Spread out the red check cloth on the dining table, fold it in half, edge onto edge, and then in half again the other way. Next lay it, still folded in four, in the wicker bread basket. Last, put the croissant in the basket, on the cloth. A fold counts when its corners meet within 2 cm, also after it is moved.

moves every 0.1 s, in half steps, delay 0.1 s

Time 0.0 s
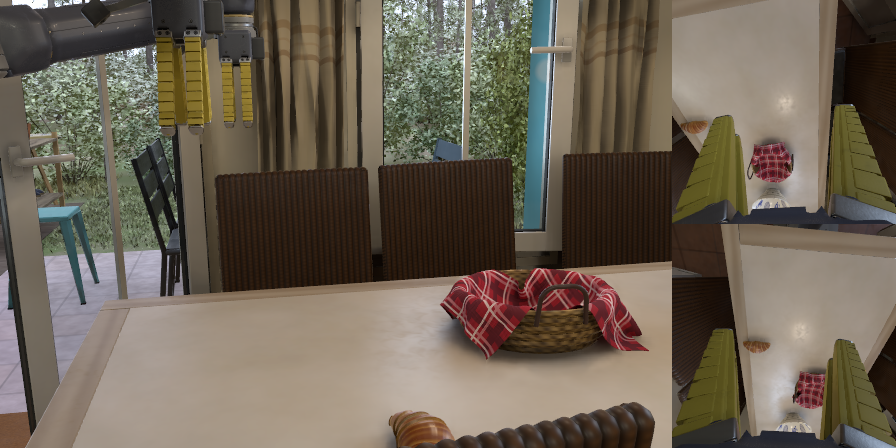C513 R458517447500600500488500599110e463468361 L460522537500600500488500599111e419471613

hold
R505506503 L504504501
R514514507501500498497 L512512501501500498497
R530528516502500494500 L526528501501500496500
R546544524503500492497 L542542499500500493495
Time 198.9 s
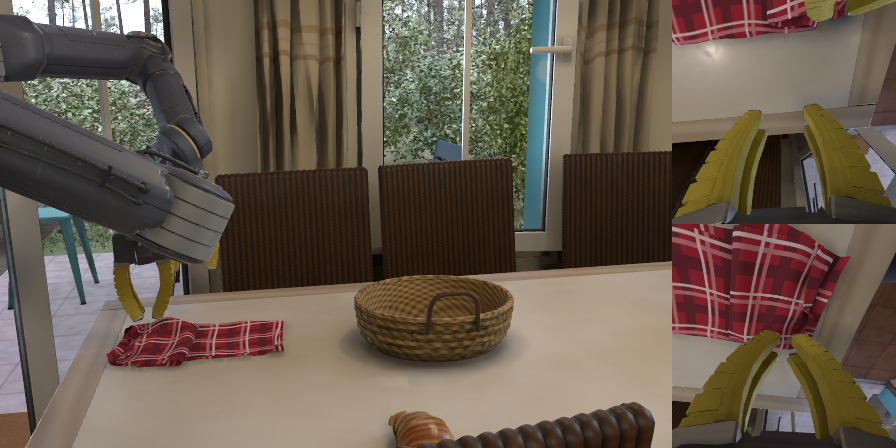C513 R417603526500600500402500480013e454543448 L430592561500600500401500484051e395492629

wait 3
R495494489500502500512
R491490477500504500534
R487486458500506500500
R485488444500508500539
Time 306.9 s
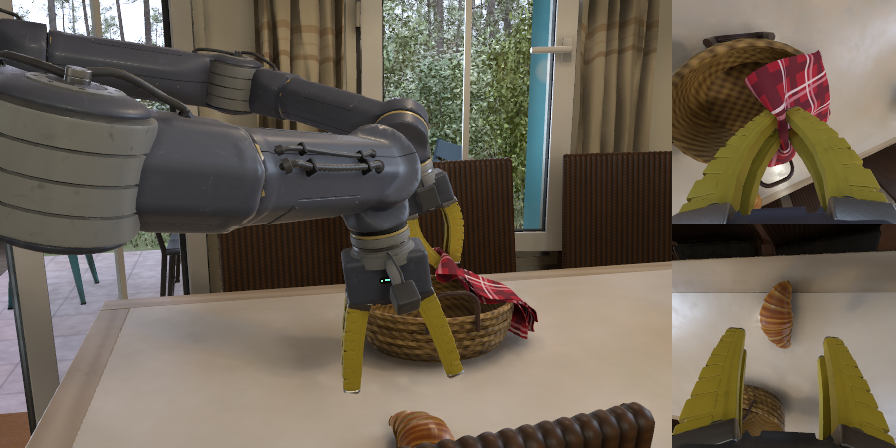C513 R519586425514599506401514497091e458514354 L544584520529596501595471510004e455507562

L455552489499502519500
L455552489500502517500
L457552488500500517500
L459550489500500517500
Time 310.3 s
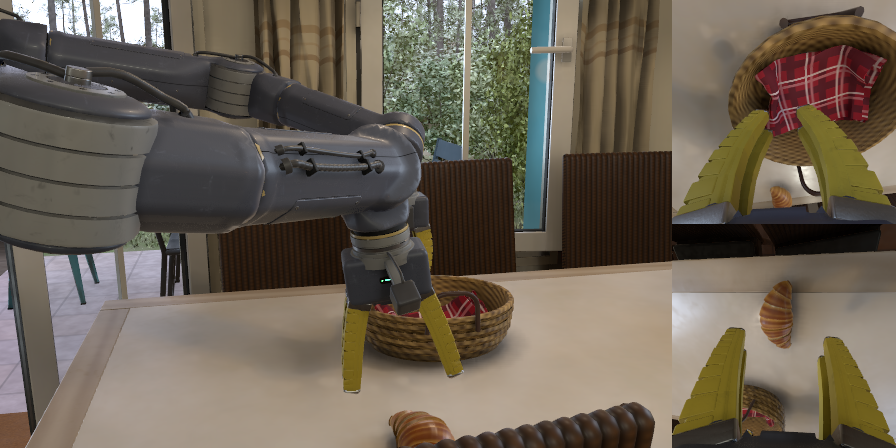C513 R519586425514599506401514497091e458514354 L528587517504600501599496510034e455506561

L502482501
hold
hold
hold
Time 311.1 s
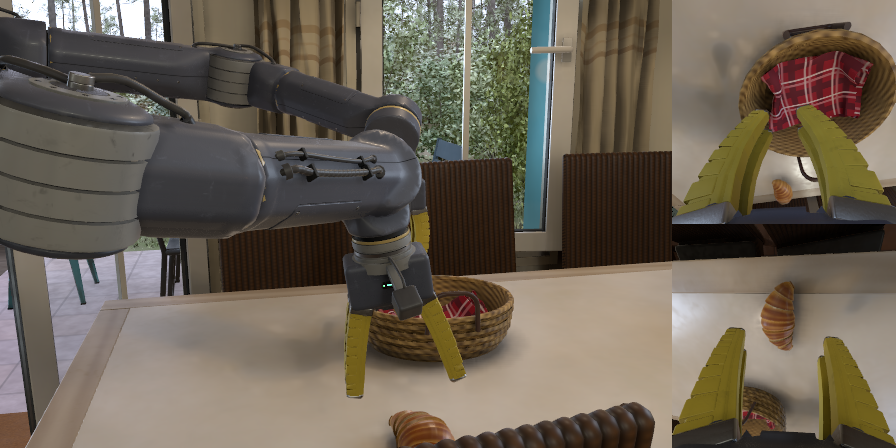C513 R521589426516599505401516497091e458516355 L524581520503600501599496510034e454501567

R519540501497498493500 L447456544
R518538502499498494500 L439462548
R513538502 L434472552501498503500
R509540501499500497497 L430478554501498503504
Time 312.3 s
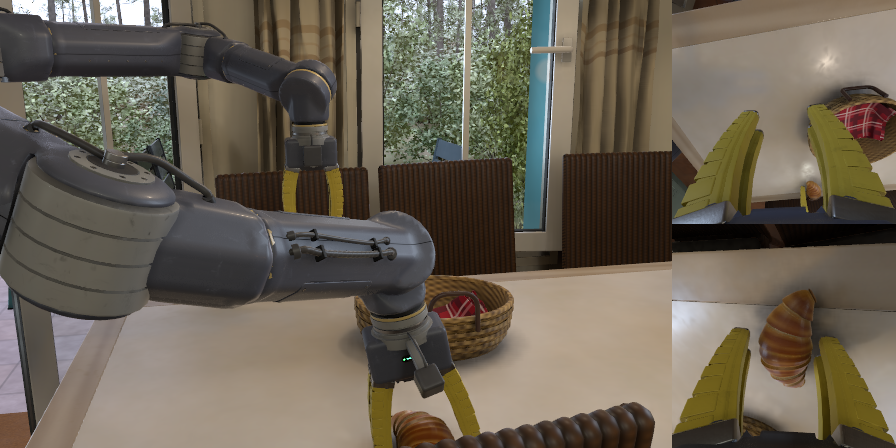C513 R527609426520598504402520495073e458528363 L487568549501600501599499512061e427490608

R500502500 L425496558
L425496558
R498502499 L436498549
L447498539
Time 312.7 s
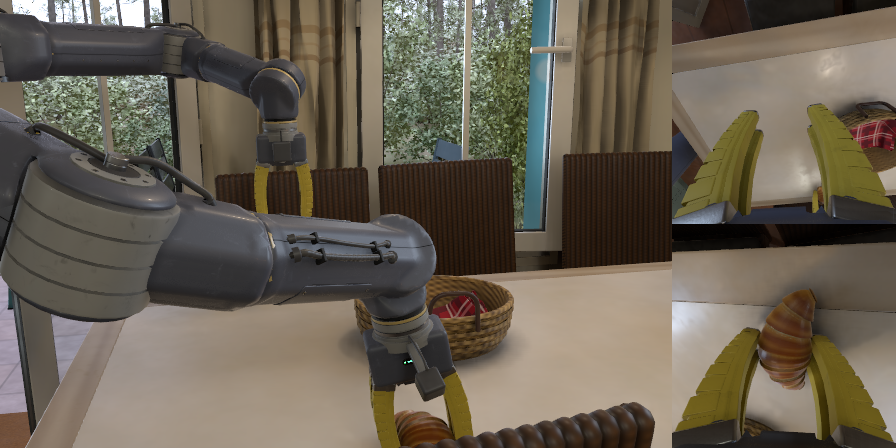C513 R527609426520598504402520495061e458528363 L473567560501600501599499512061e413489620

R500502500 L465498527
L478498519
L489500509
hold
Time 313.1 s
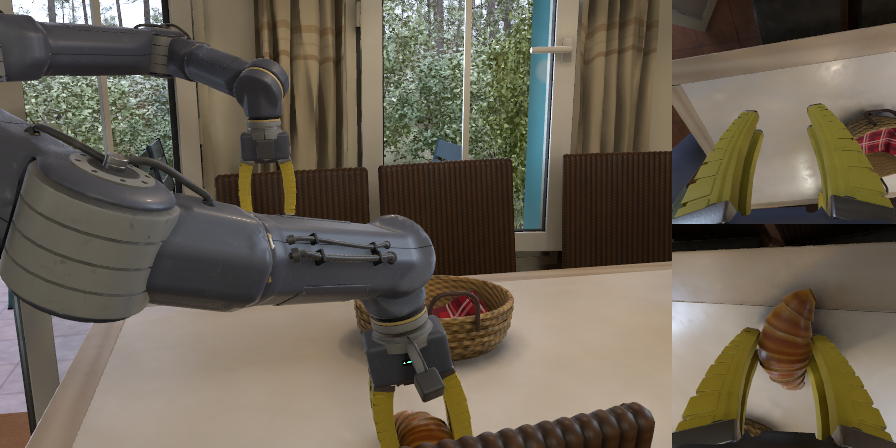C513 R527610426520598504402520495061e458528363 L467567565501600501599499512061e407489623

hold
hold
R500500500500500500493
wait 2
R500500500500500500504
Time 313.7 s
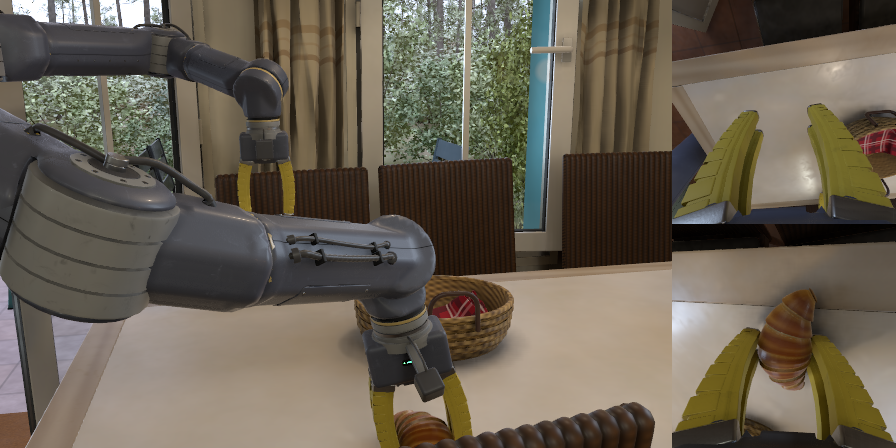C513 R527610426520598504402520495059e458528363 L467567565500600501599499512061e407489623

R500500500500500500508
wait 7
R500500500500500500505
hold
hold
hold
hold
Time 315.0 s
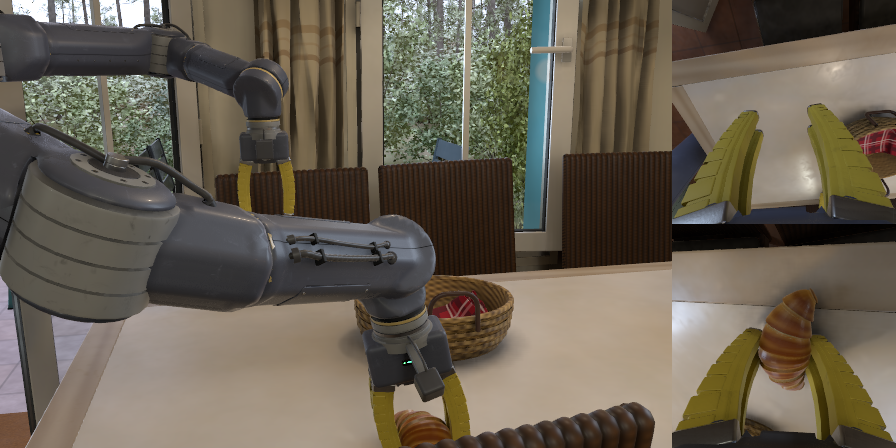C513 R527610426520598504402520495052e458528363 L467567565500600501599499512061e407489623

hold
hold
hold
hold
hold
R500500500500500500504
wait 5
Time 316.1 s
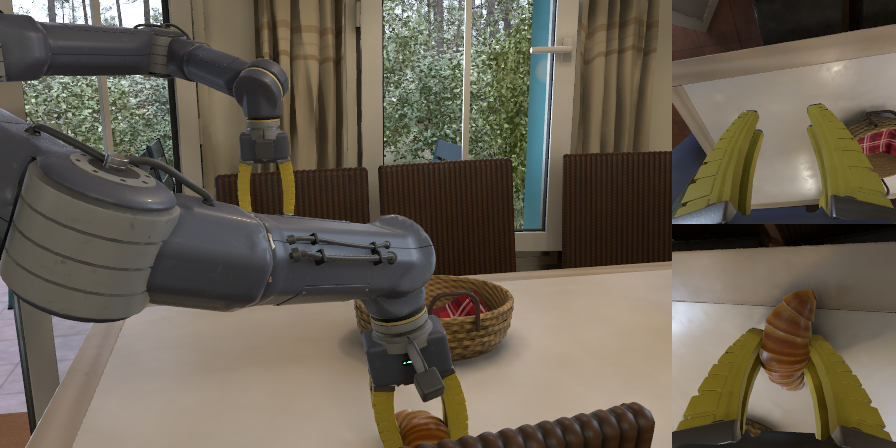C513 R527610426520598504402520495047e458528363 L467567565500600501599499512061e407489623

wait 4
R500494500
R500484500
R501470503
R503456507
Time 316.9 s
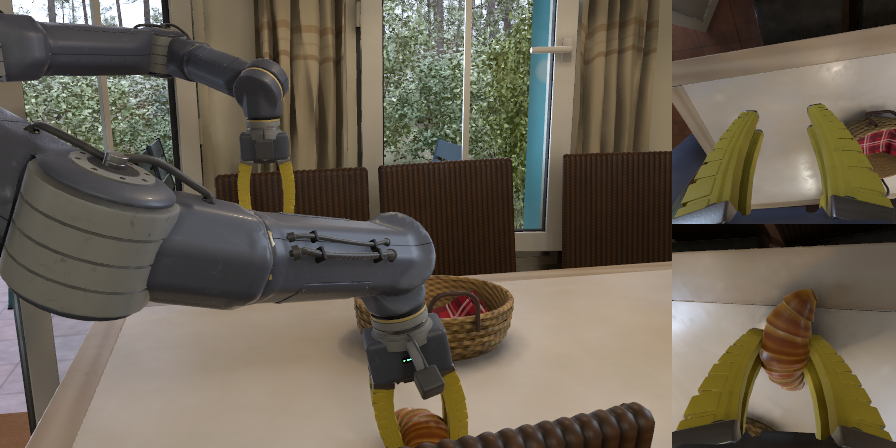C513 R526608426520598504402520495047e458527362 L467567565500600501599499512061e407489623

R504438512
R505426521
R505418528
R506416533500500500500
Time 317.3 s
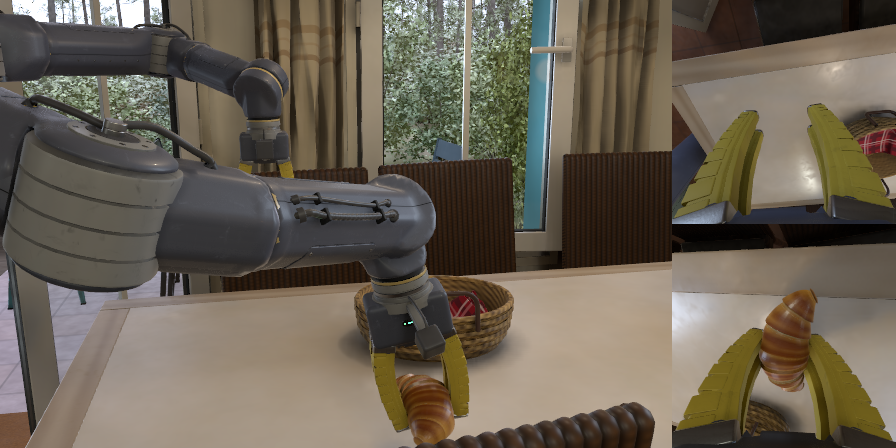C513 R527595429520598504402520495047e461519362 L467567565500600501599499512061e407489623

R506418541e523450520
R509426552501500498500e525454531
R514442569501500496500
R516456583502498494500
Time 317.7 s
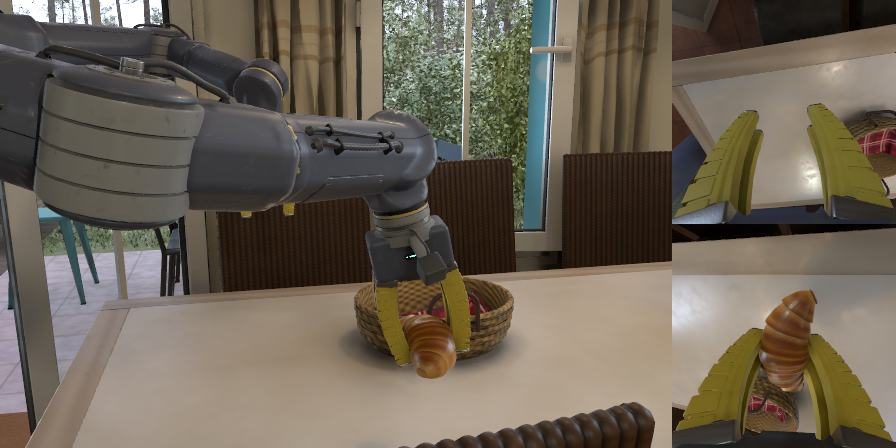C513 R529579438521598505402522495047e466510368 L467567565500600501599500512061e407489623

R517464596500498493500
R518468599501498491500
R517474603501498491500
R517478603501498491500
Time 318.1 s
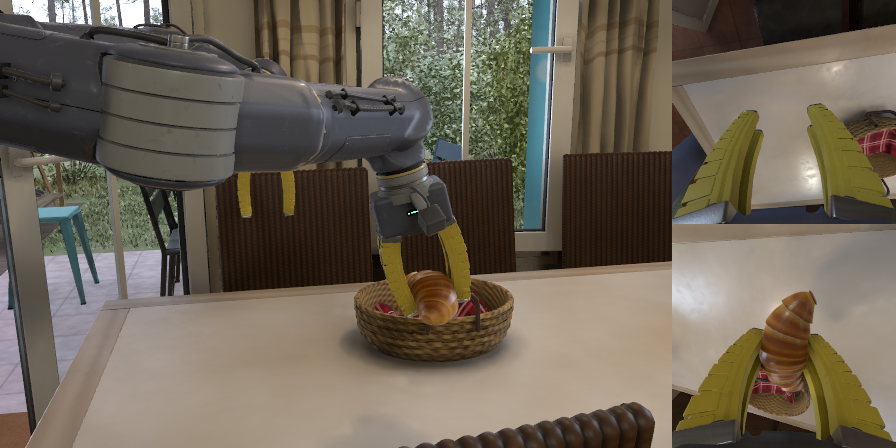C513 R532572455525597505403526494047e471508380 L467567565500600501599500512061e407489623

R513486605499498490500
R512494607501500488500
R512498607501500488500
R511498606502498489500
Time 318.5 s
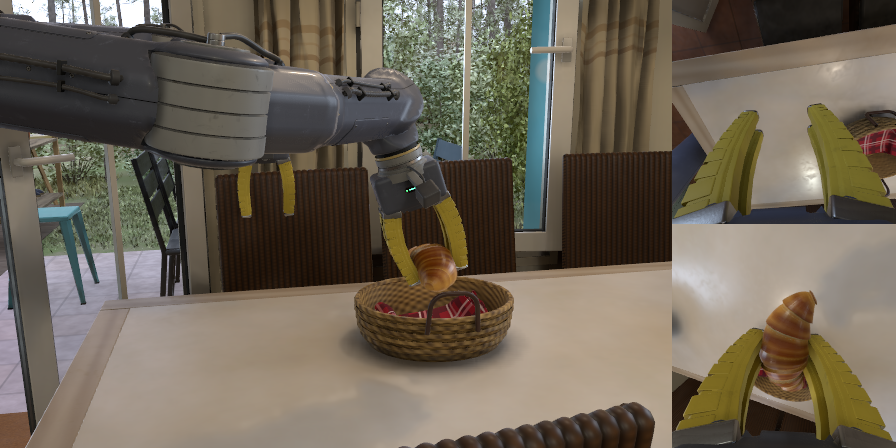C513 R536569477531595505405532494047e474508399 L467567565500600501599500512061e407489623

R511500606501498488500
R510504603501498491500
R510514596500500493500e490494601
R510524586502500494500e484496595
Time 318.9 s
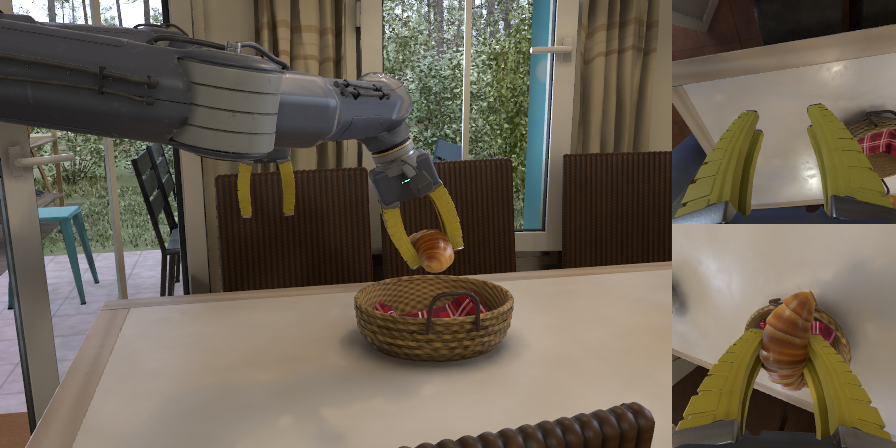C513 R538570501538592506408538493047e473508425 L467567565500600501599500512061e407489623

R507534575
R506540562
R504534544
R503522528
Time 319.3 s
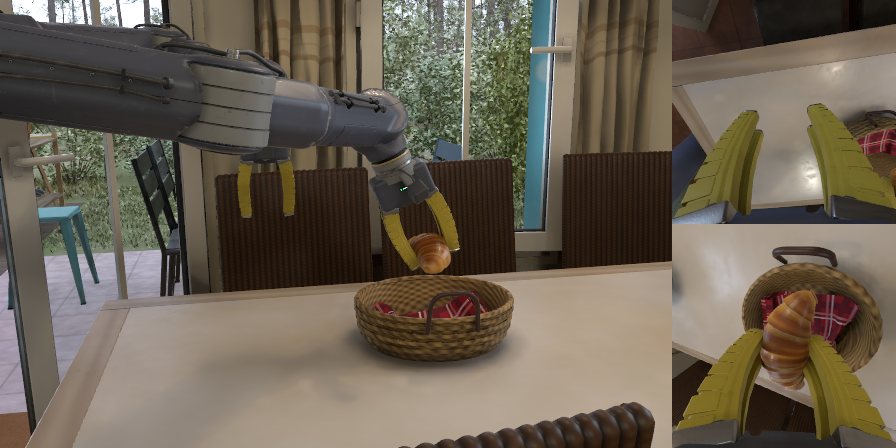C513 R540577516539592507409540493047e469511442 L467567565500600501599500512061e407489623

R503510514
hold
hold
hold
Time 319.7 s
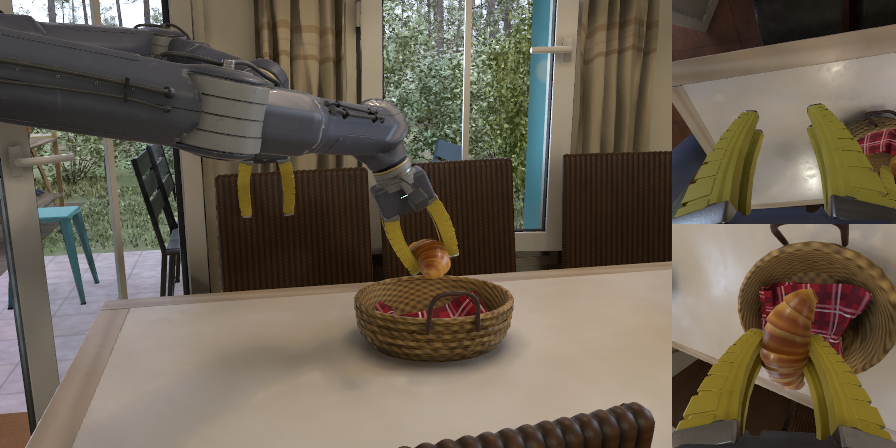C513 R540579519540591507409540493047e468512444 L467567565500600501599499512061e407489623

R500514500
R503530502
R505550503498500499500
R508560503
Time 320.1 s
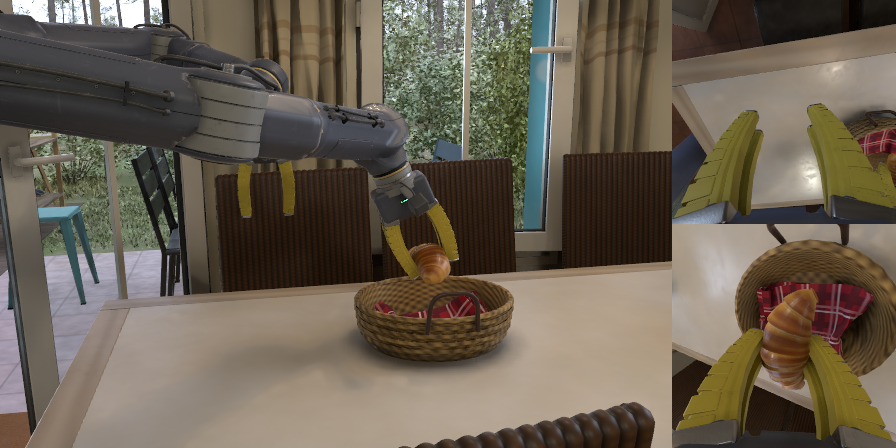C513 R541583519540592507409540493047e466515447 L467567565500600501599499512061e407489623

R506566502
R506562502
R503554502
R502546501
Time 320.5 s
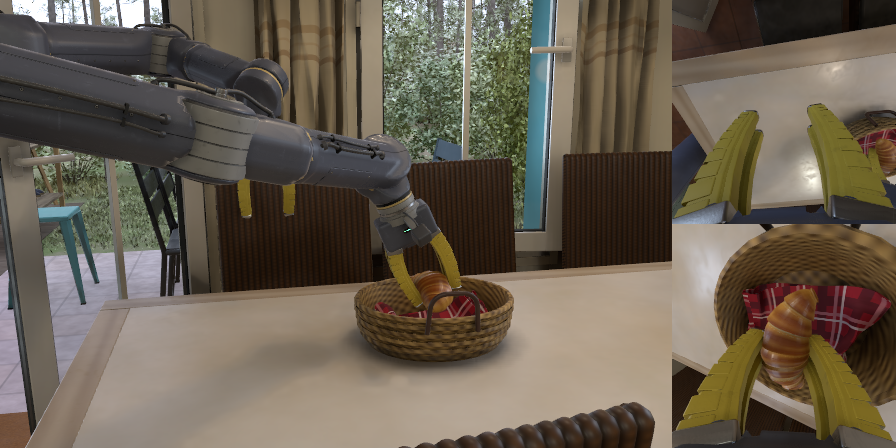C513 R542594519540591506409540493047e462521453 L467567565500600501599499512061e407489623

R501542503
R500538500
R499532502
R502520501500500500511
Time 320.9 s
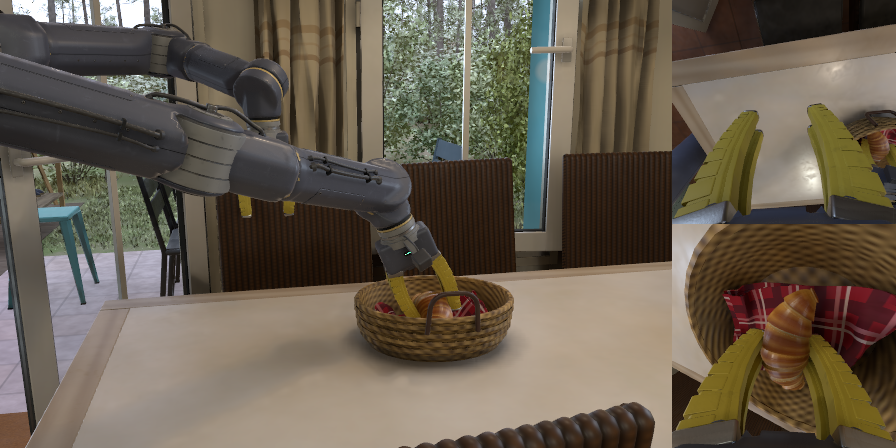C513 R542604519540591506409541493047e456525462 L467567565500600501599499512061e407489623

hold
R500500500500500500525
R501498498
R501498498500500500521
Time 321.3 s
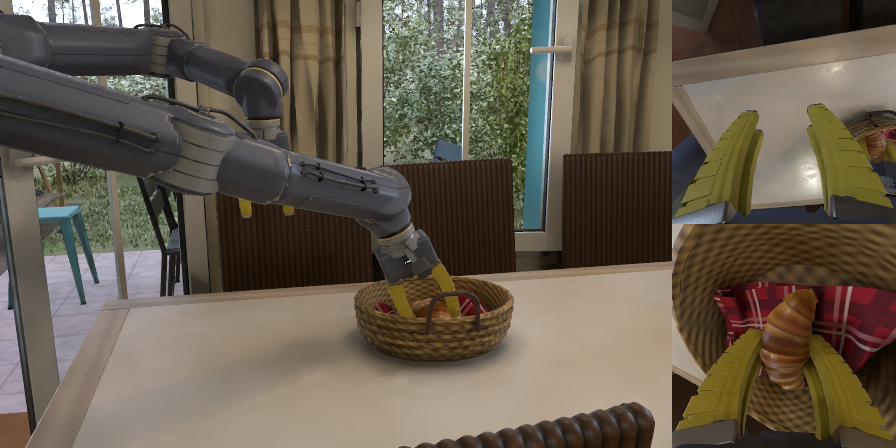C513 R542606519540591506409540493058e454525464 L467567565500600501599499512061e407489623

R499496502
hold
R500498500
R500498500
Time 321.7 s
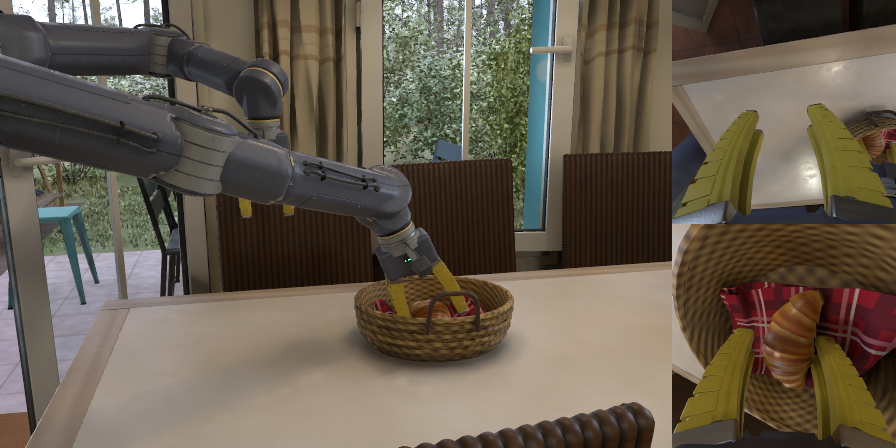C513 R542605519540591506409540493074e455525464 L467567565500600501599499512061e407489623

hold
R501498498
hold
hold
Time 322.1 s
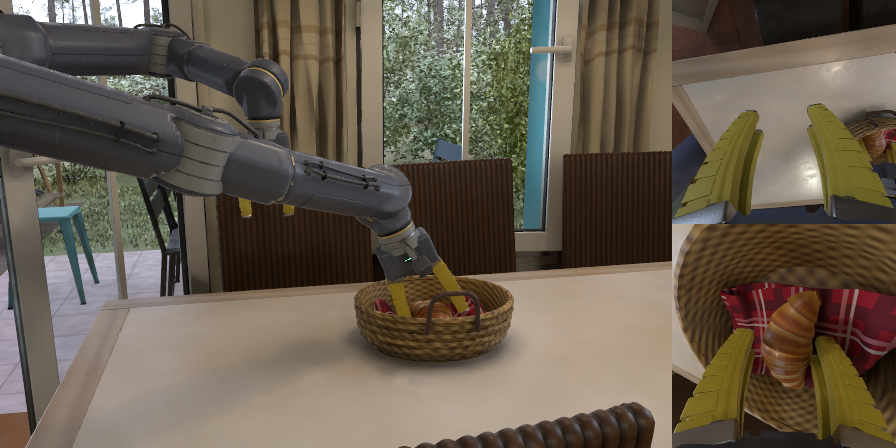C513 R542605519540591506409540493074e455525463 L467567565500600501599499512061e407489623

R497494501
R493484500
R488472497e539484439
R483460496
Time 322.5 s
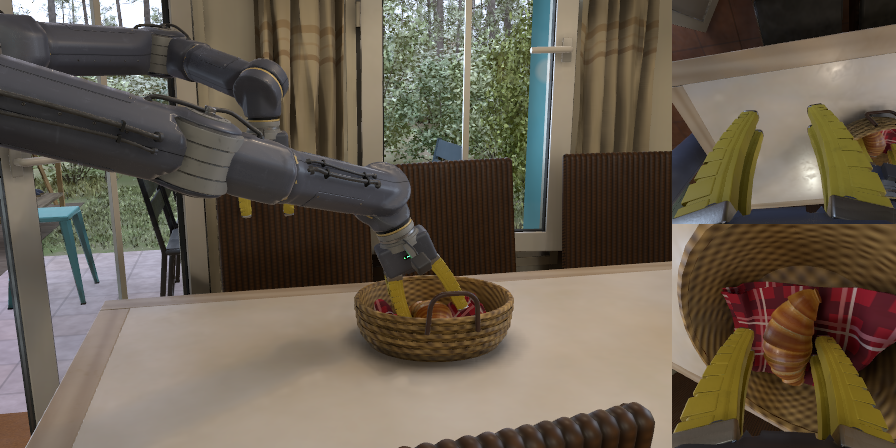C513 R541603519540591506409540493074e460524456 L467567565500600501599499512061e407489623

R479450495500500500500
R475440495
R473434494
R470430494502500501496
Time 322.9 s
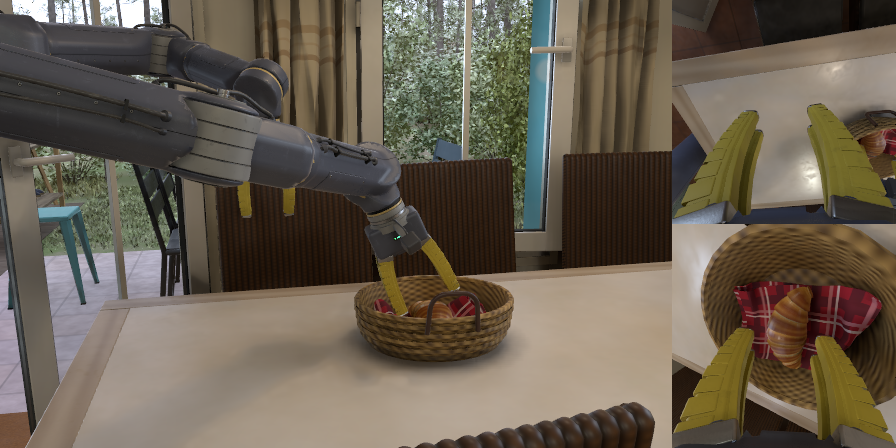C513 R537592518541591506409541493074e467517443 L467567565500600501599499512061e407489623

R461438490
R448450487504498501489
R435466482508496498500
R425480479509496497493
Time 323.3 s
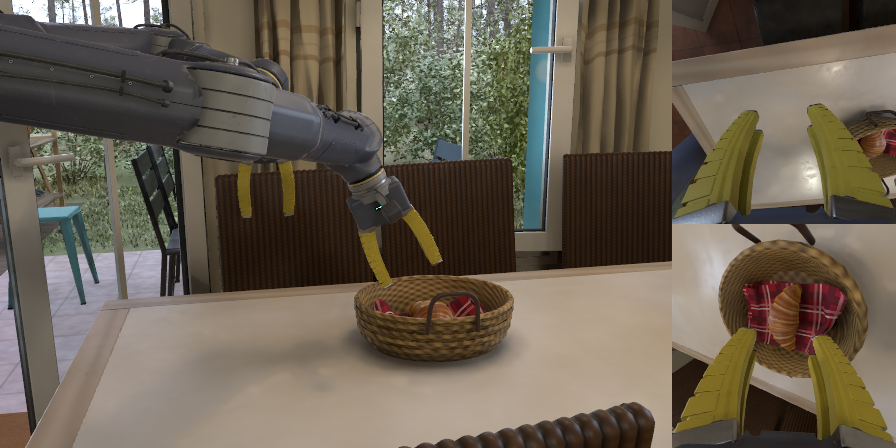C513 R529581517541591508409542493065e471511434 L467567565500600501599499512061e407489623

R422496476509496497500
R422508479511494498493
R427522480511494498500
R436528481511496498497
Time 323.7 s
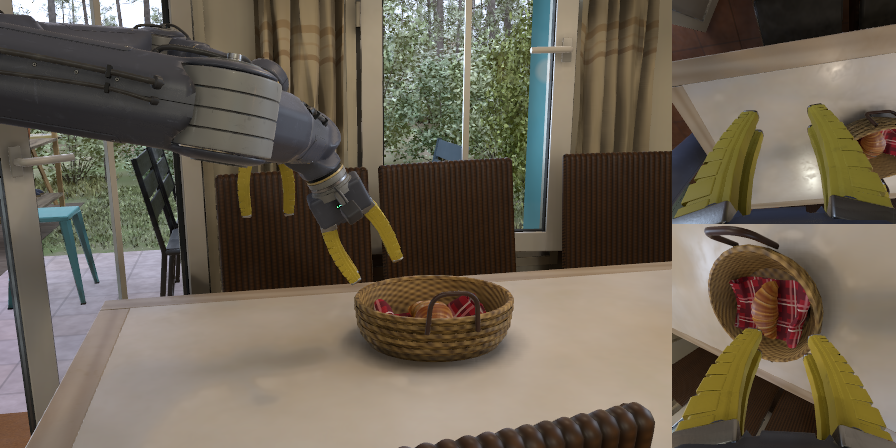C513 R514579512544589516411545493053e473511419 L467567565500600501599499512061e407489623

R453526488508496498500
R470518492
R485510497503498499500
R496504499502500501500
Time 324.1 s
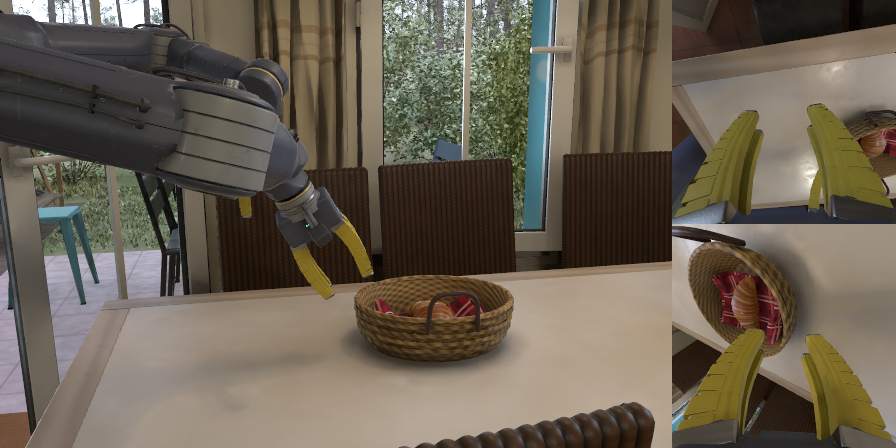C513 R503584510545587522412547493051e473517412 L467567565500600501599499512061e407489623

hold
hold
R505510503500500500496e501500506
R513524506
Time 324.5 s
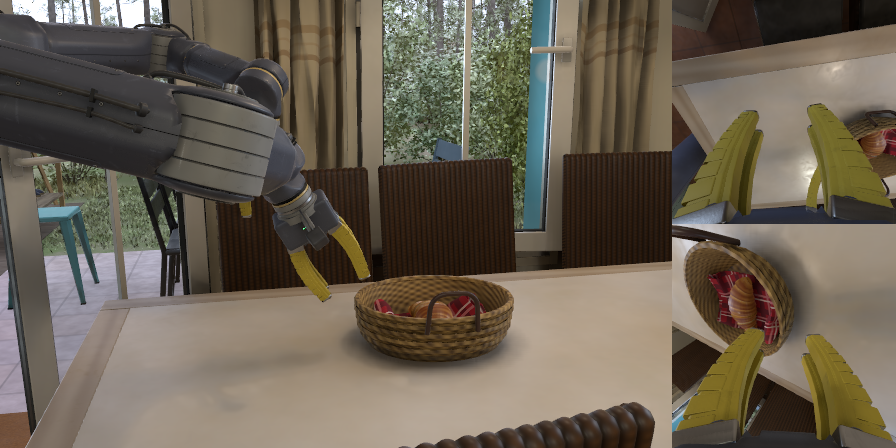C513 R503585509544587523412547494051e472518411 L467567565500600501599499512061e407489623

R520540509
R525548512500500500491
R524548514
R521542512500500500496
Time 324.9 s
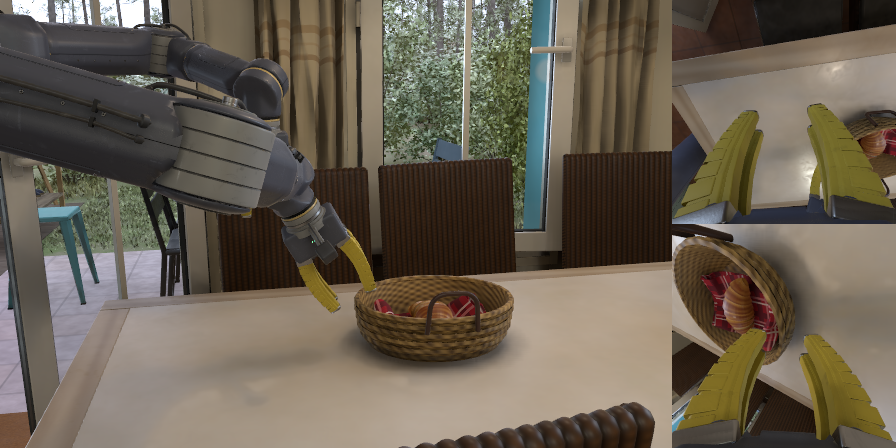C513 R507592511544587523412547494042e471522414 L467567565500600501599499512061e407489623

R516532508
R511522505501500498485
R505512503
R502506501500500500480
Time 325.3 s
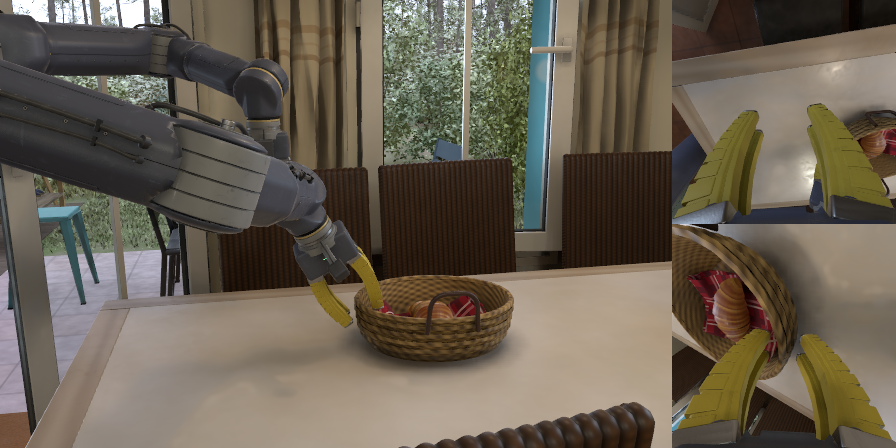C513 R510599513544587523412547494033e469527417 L467567565500600501599499512061e407489623

R502502501
R502502501
hold
hold
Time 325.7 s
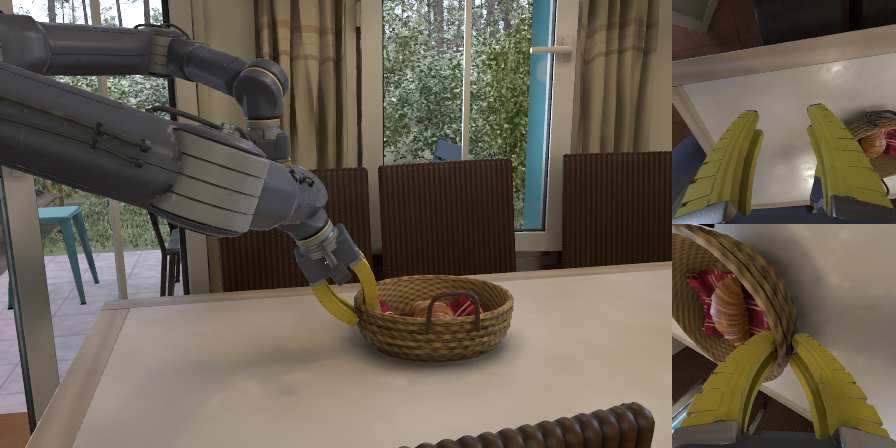C513 R511600513544587523412546494015e469528417 L467567565500600501599499512061e407489623

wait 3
R503500499
R506500502
R511500502
R517500504
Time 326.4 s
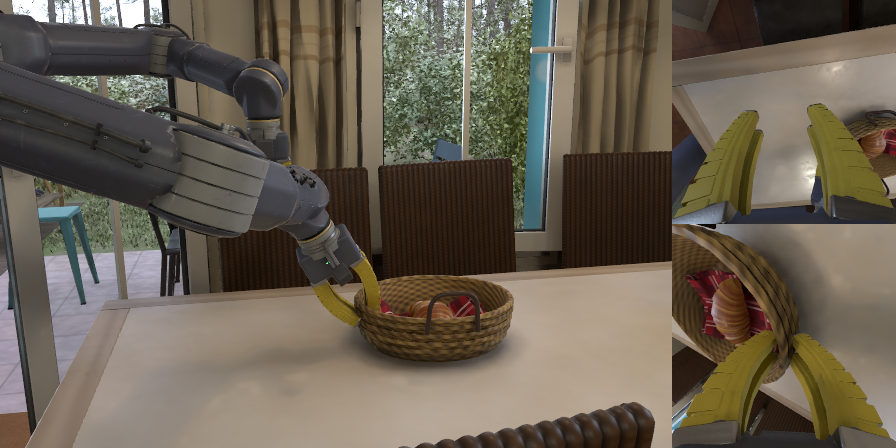C513 R512600514544587523412546494015e469528418 L467567565500600501599499512061e407489623

R527500503
R538500504e501494513
R549500506e500492517
R555498508
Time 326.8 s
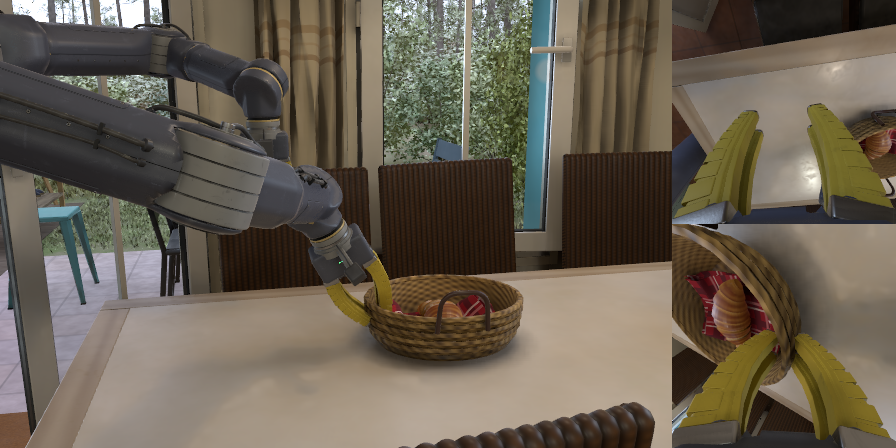C513 R519600514544587523412546494015e469527421 L467567565500600501599499512061e407489623

R558500507
R559500506
R558500507
R558500507
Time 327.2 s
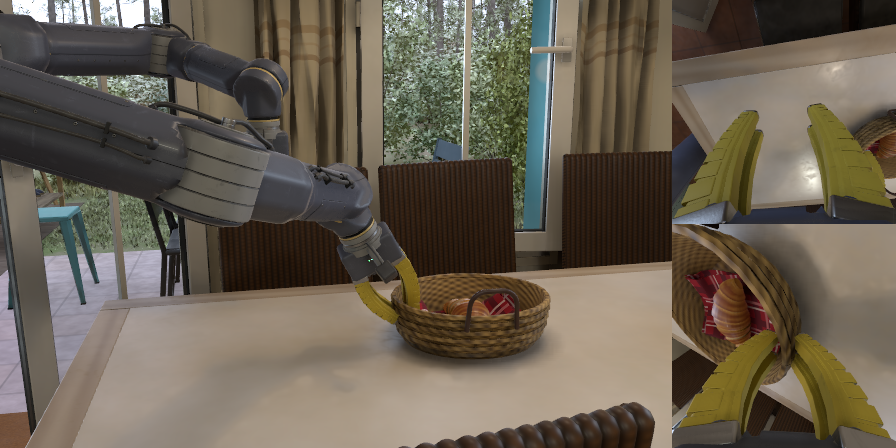C513 R529600516544587523411546494015e468527425 L467567565500600501599499512061e407489623

R558500507
R559500509499500497500
R558500510
R557500509
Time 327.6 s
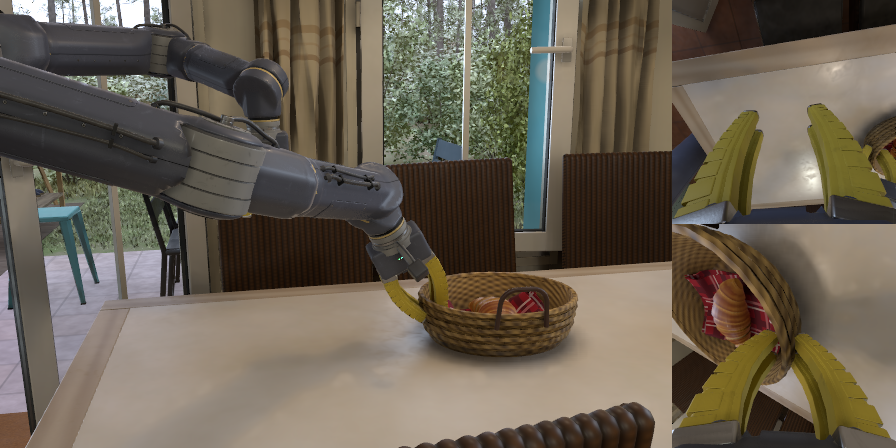C513 R541600517544587522412546493015e466527434 L467567565500600501599499512061e407489623

R552500506
R543500505
R533498505
R524498504
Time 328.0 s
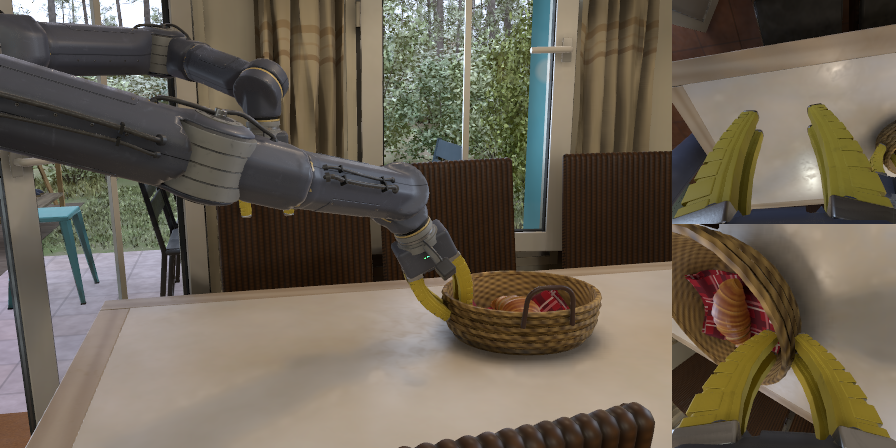C513 R551600518544587523412546493015e461525453 L467567565500600501599499512061e407489623

R515498503
R507500500e467484567
R501502498e476488546
hold
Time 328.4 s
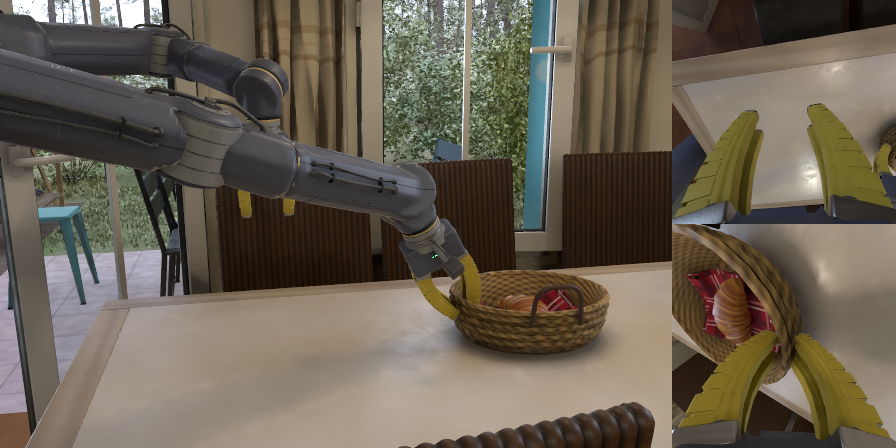C513 R553600519544587523412547494015e455522465 L467567565500600501599499512061e407489623

hold
hold
R499500502
hold
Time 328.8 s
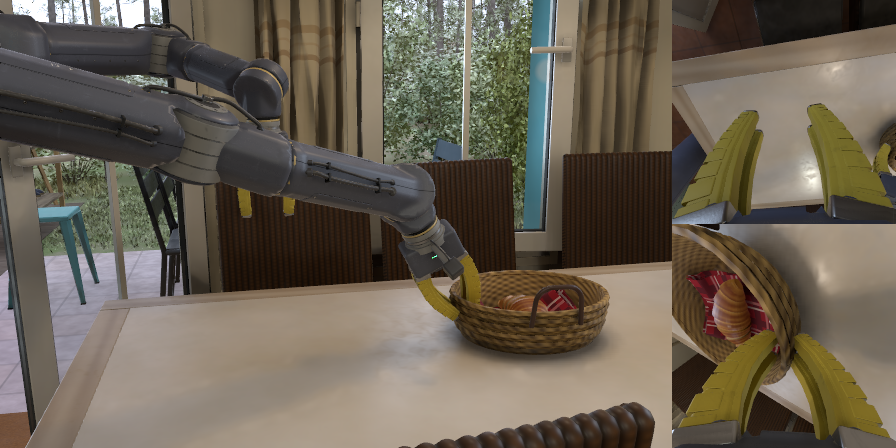C513 R553600518545587522412547494015e455521466 L467567565500600501599499512061e407489623

R501498503500500500513
Re515508471
R501498498500500500523e520510460
R499498497
